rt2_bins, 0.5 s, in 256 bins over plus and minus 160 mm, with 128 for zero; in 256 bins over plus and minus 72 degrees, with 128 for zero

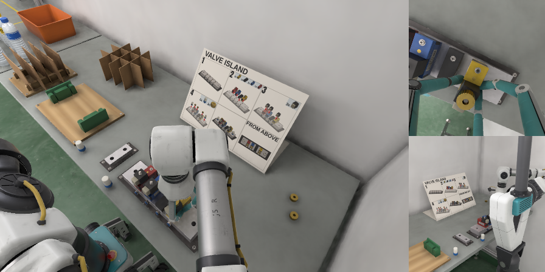R 304 -316 72, 1 1 -100, -8 -100 -1, 17, tips 0 -32 198, 7 4 197, -2 5 197. Base. Camera 134 -532 696, 51 42 -75, 65 -76 2

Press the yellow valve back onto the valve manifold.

0 128 128 126 128 128 128 223 128 128 128 128 128 128 127 129 129 128 128 128
